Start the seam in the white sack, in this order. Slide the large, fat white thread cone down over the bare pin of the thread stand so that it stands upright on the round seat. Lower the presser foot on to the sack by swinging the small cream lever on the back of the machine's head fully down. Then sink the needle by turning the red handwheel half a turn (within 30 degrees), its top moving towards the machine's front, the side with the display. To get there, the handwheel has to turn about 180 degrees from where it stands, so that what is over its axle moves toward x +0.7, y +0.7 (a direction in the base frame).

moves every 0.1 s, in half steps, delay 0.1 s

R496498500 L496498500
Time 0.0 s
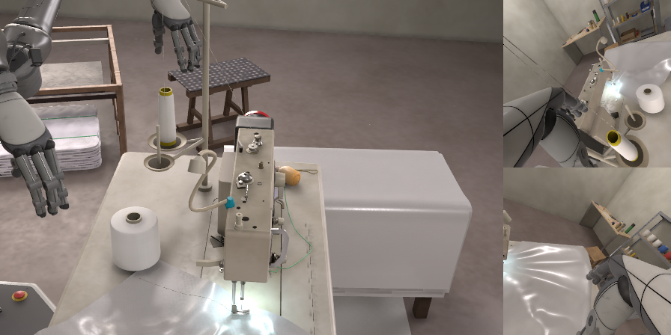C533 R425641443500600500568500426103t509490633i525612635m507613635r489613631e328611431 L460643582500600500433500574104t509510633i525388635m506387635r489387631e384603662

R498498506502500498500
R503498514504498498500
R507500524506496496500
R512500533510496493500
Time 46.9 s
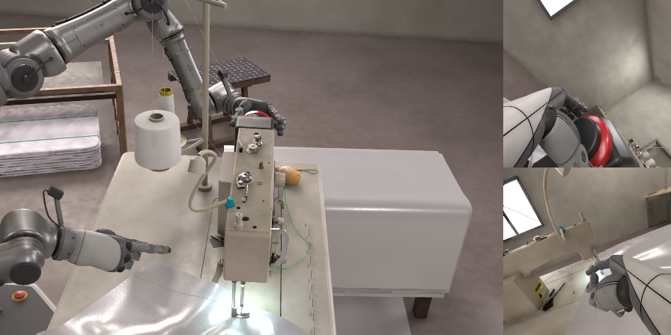C533 R452706488538557573589500454000t527585602i531619631m505543571r490541563e331682426 L513693601496494400400504504104t509510633i525388635m506387635r489386631e435631648

L496496500496500464500
L496500500498500466500
L496500500498500466500
L494498500498500464500
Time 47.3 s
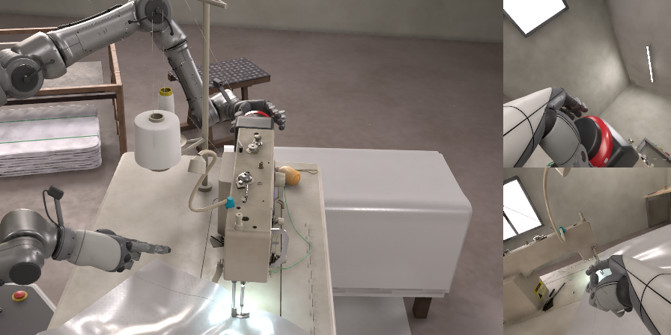C533 R452706488538557573589500454000t527585602i531619631m505543571r490541563e331682426 L512693601494494400405531504104t509510633i525388635m506387635r489386631e437638648

L494498500498500466500
L496500500496500466500
L496500500496500470500
L496498500499500476500
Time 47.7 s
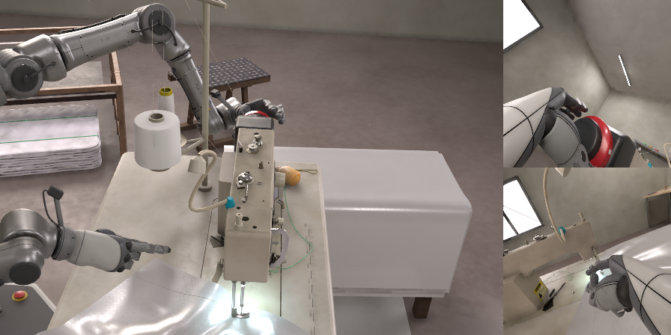C533 R452706488538557573589500454000t527585602i531619631m505543571r490541563e331682426 L512693601493494400416554503104t509510633i525388635m506387635r489386631e439646648

L496496500499502482500
L496496500499502486500
hold
hold
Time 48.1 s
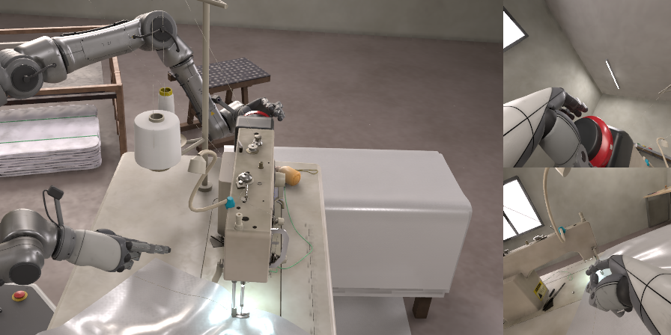C533 R452706488538557573589500454000t527585602i531619631m505543571r490541563e331682426 L511693601491495401424565504104t509510633i525388635m506387635r489386631e440651648

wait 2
L496496500
L494494498
hold
L496496500
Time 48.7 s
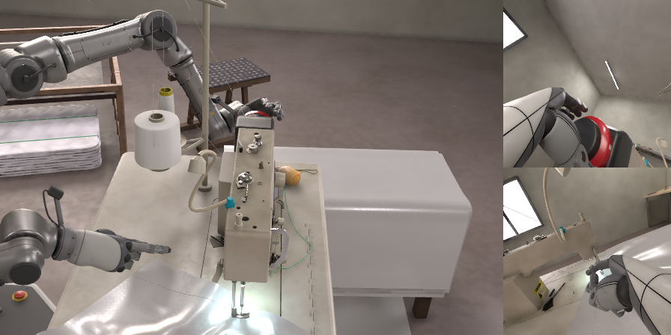C533 R452706488538557573589500454000t527585602i531619631m505543571r490541563e331682426 L511693601491495401424565503104t509510633i525388635m506387635r489386631e440651648

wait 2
Lt501494501i500503501m500503500r500504500
Lt501491501i500506501m500507500r500507500
Lt502488501i500510501m500510500r500510500
Lt502489500i500510500m500511500r500510500
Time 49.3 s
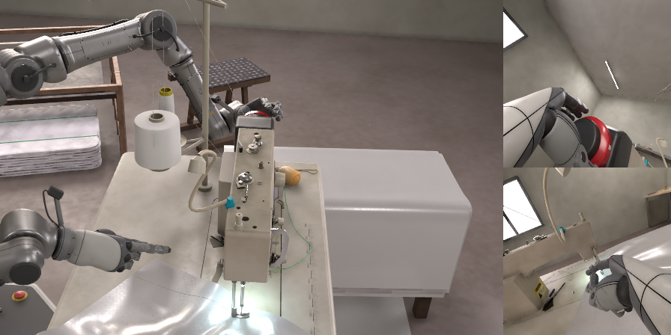C533 R452706488538557573589500454000t527585602i531619631m505543571r490541563e331682426 L511693601491495401424564504095t510503634i525393636m506392635r489392631e440651648

Lt500499500i500509499m500511500r500511500
Lt500502500i500502499m500505500r500505500
Li500502500m500499500r500504500
Lt501491501i500502500m500501500r500504500
Lt502472500i499513501m500507500
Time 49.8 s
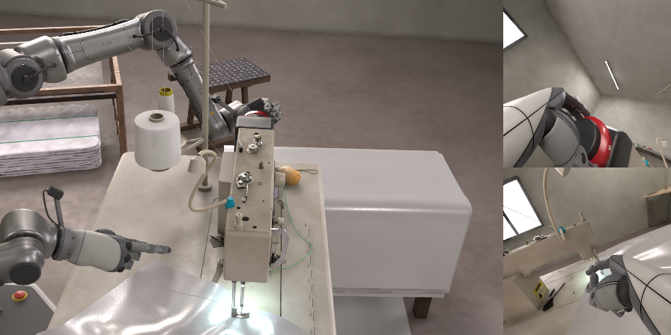C533 R452706488538557573589500454000t527585602i531619631m505543571r490541563e331682426 L511693601491495401424564503085t510502634i525402635m506400636r489402631e440651648

Lt503455495i499522499m500513499r500506500
Lt504450492i499525498m500515498r500507500
Lt503451492i498525498m500515498r500508500
Lt503452492
Lt503453493i498524498
Lt503453493i498523498
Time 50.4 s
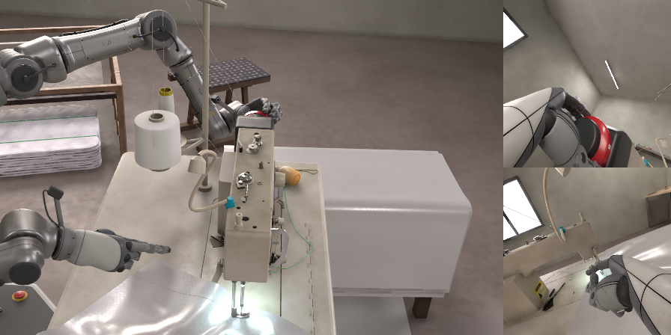C533 R452706488538557573589500454000t527585602i531619631m505543571r490541563e331682426 L511693601491495401424564504079t511498634i525405636m506400635r488403631e440651648

Lt503455493i498522498
L498496500500498504500t503455493
L498496500501498510500t502456494m500514499
L498496500499500514500t502457494i498521498m500513499r501507500
L498496500499500520500t502458495i498520499
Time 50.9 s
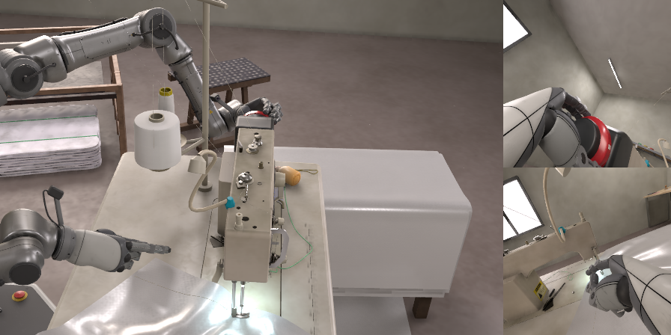C533 R452706488538557573589500454000t527585602i531619631m505543571r490541563e331682426 L511693601492495400420561503079t511498634i525405636m506400635r488403631e440649648

L498496500501500524500t502459495i498519499m501512499
L498496500501500526500t502460496
L498496500501498526500t502461496r500506500
L498496500501498526500t501461496i498519499m500512499
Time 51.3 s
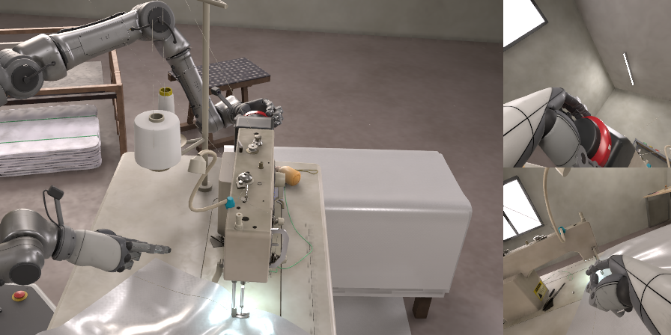C533 R452706488538557573589500454000t527585602i531619631m505543571r490541563e331682426 L511693601492494401412547504079t511498634i525405636m506400635r489403631e439644648

L498496500501500526500t501461496
L498496500501500526500t501461496
L496496498501498526500t501461496r501507500
L496496498502500528500t501461496m500513499
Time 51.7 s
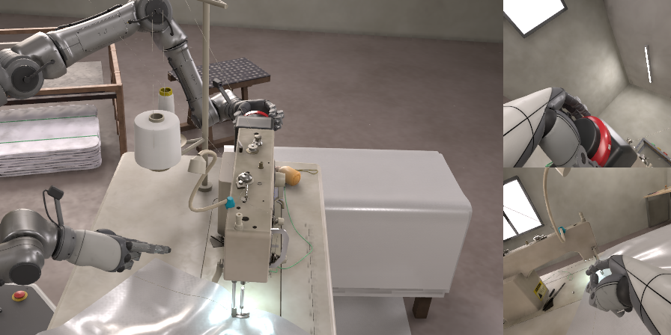C533 R452706488538557573589500454000t527585602i531619631m505543571r490541563e331682426 L512692601494493400403526504079t511498634i525405636m506400635r488403631e437638648

L498496500502500528500t501461496
L498496500501500526500t501462496
L496496500501500526500t501463496i498519499m500513499
L496496500501500526500t501463496
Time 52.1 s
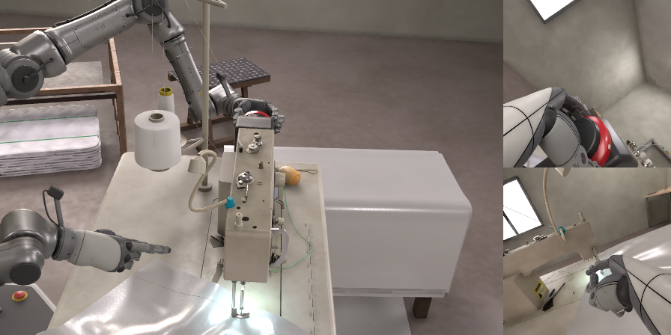C533 R452706488538557573589500454000t527585602i531619631m505543571r490541563e331682426 L512692601495493400400508504079t511497634i525404636m506400635r489403631e435633648

L498496500501500526500t501464496r500507500
L498496500502500528500t501464497i498518499
L496496500504500528500t501465497m500512499
L496496500503500526500t501465497
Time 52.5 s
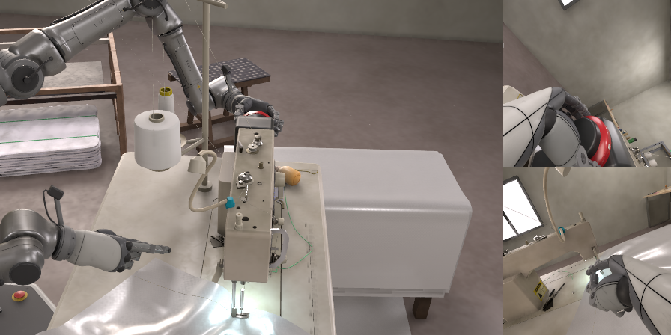C533 R452706488538557573589500454000t527585602i531619631m505543571r490541563e331682426 L513692601497493400401484504079t511497634i525404636m506399635r489402631e434628648

L496496500501500526500t500465497r501507500
L496496500501500526500t500465497
L496496500502500528500t500465497
L494496500502500528500t500465497i498519499
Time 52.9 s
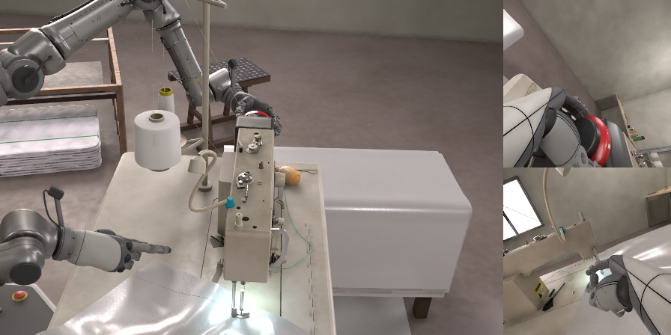C533 R452706488538557573589500454000t527585602i531619631m505543571r490541563e331682426 L513692601498493400406465504079t511497634i525404636m506399635r489402631e432623647

L496496500501500526500t500465497m500513499
L496496500503500524500t500466497m500514499
L494496500503500522500t500465496
L494496500501500520500t500465496i497520499
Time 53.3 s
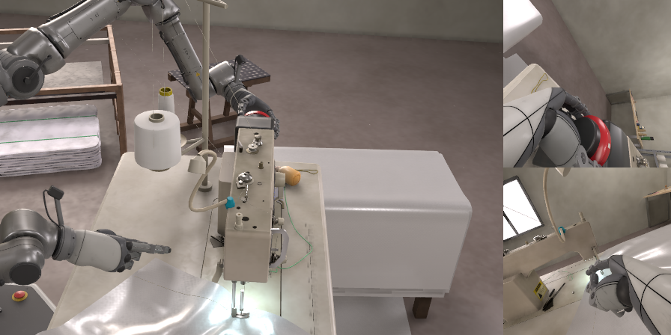C533 R452706488538557573589500454000t527585602i531619631m505543571r490541563e331682426 L514693601500494400415447503079t511496634i526403636m506399635r489402631e431620646

L494496498501500516500t500465496
L494496498503500512500t500466497
L494496498501500510500t500467497
L494496498500500506500t500467497r501507500
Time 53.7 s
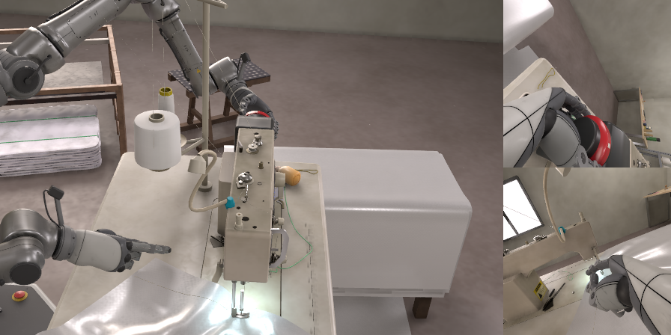C533 R452706488538557573589500454000t527585602i531619631m505543571r490541563e331682426 L514693601500495400421439503079t511496634i525403636m506398635r489401631e431618645

Lt500467497
Lt500467497
Lt499467497
Lt499467497
Lt499482500i499511500m500508500r500504500
Lt500498500i500501500m500501500r500501500
Lt500501500i500499500m500499500r500499500
hold
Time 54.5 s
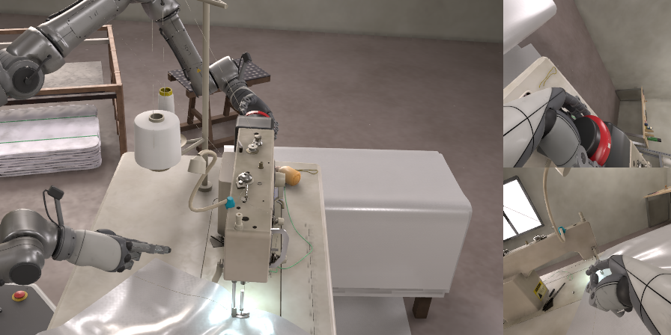C533 R452706488538557573589500454000t527585602i531619631m505543571r490541563e331682426 L514693601501495400423436503082t511497634i526402635m506397635r489400631e431618645

Lt500501500i499500500m500499500r500499500
L494496500t500501500i499500500
Lt499504500i499497500m500497500r500496500
Lt499508500i499491500m500493500r500491500
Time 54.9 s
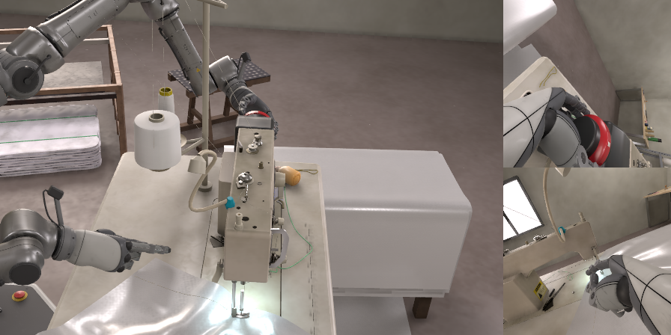C533 R452706488538557573589500454000t527585602i531619631m505543571r490541563e331682426 L513693601501495400423436503085t511499634i526399635m507395635r489398631e430618645

Lt498510499i499491500m500490500r500489500
Lt499508499i499491499m500494500
Lm500498500
Li500498500m500501500
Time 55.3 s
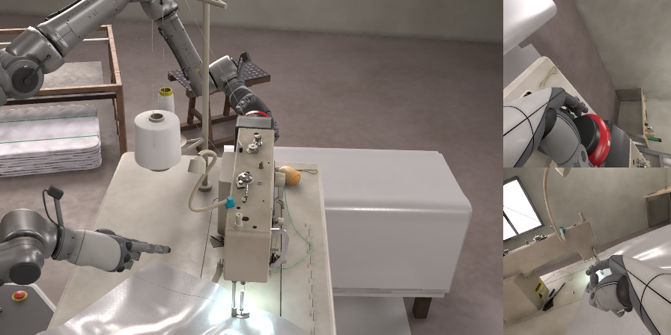C533 R452706488538557573589500454000t527585602i531619631m505543571r490541563e331682426 L513692601501495400423436503104t509509633i525389635m507386635r489387631e430618645

hold
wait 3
L498496502
L499496510
L497498520
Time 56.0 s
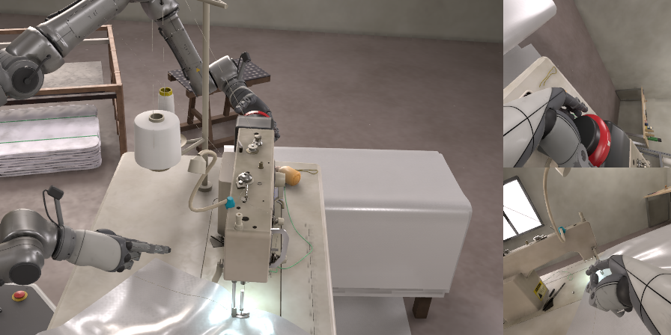C533 R452706488538557573589500454000t527585602i531619631m505543571r490541563e331682426 L513692601501495400423436503104t509510633i525388635m507387635r489387631e431618645

L498498528
L498498536
L498498544
L499496548
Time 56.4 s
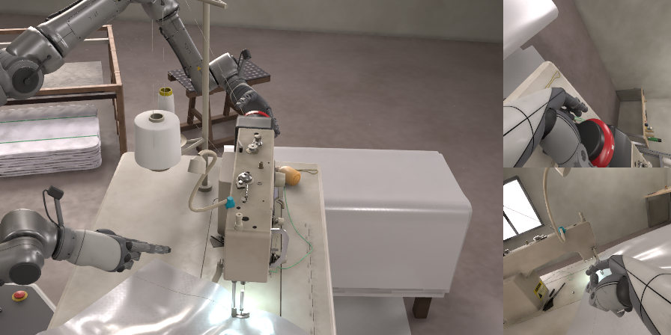C533 R452706488538557573589500454000t527585602i531619631m505543571r490541563e331682426 L514692607501495400423436503104t509510633i525388635m507387635r489387631e431618645

L499496550
L499498552
L499500552
L499498548
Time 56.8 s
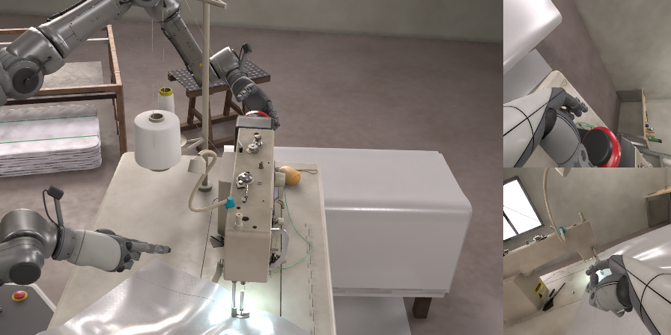C533 R452706488538557573589500454000t527585602i531619631m505543571r490541563e331682426 L514692618501495400423436503104t509510633i525388635m507387635r489387631e432621646

L498498542
L498498534
L499496524
L499496514
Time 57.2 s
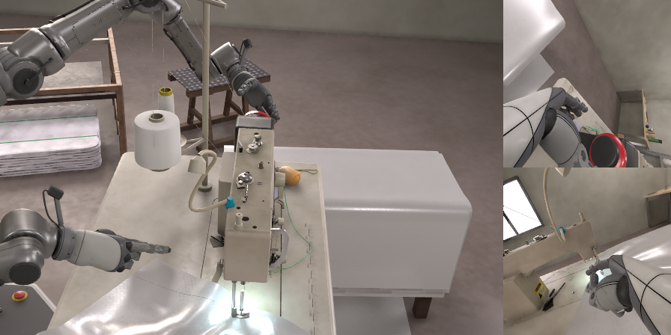C533 R452706488538557573589500454000t527585602i531619631m505543571r490541563e331682426 L514693627500495400423436503104t509510633i525388635m507387635r489387631e432625647

L498498506500500500500
hold
hold
hold
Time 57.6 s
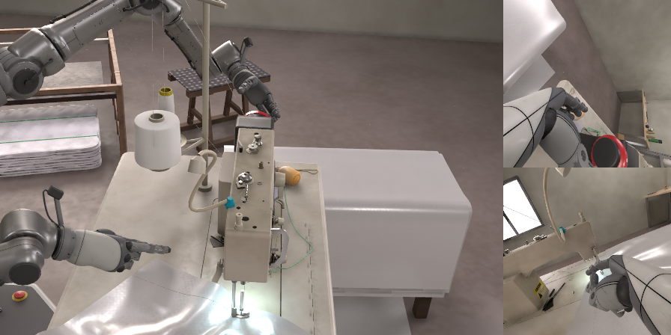C533 R452706488538557573589500454000t527585602i531619631m505543571r490541563e331682426 L515693629500495400423436503104t509510633i525388635m507387635r489387631e433626648

hold
hold
hold
hold
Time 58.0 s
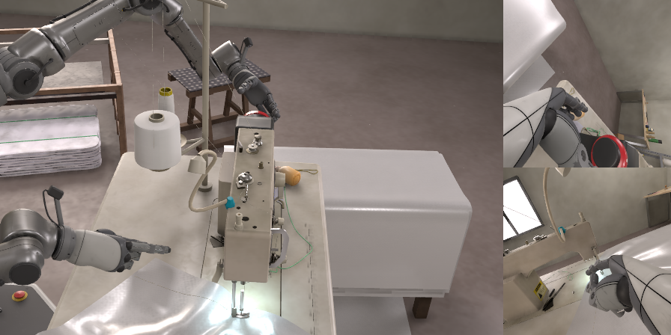C533 R452706488538557573589500454000t527585602i531619631m505543571r490541563e331682426 L515693629500495400423436503104t509510633i525388635m507387635r489387631e433626648

hold
hold
hold
hold
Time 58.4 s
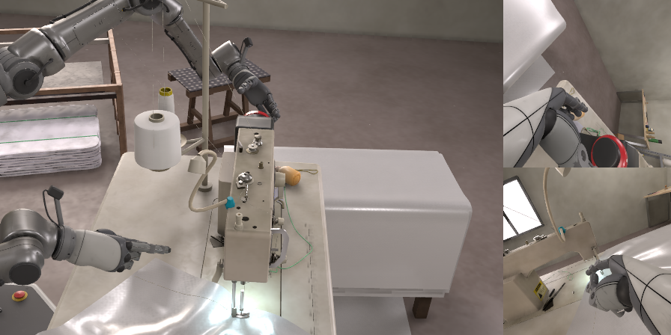C533 R452706488538557573589500454000t527585602i531619631m505543571r490541563e331682426 L515693629500495400423436503104t509510633i525388635m507387635r489387631e433626648

done
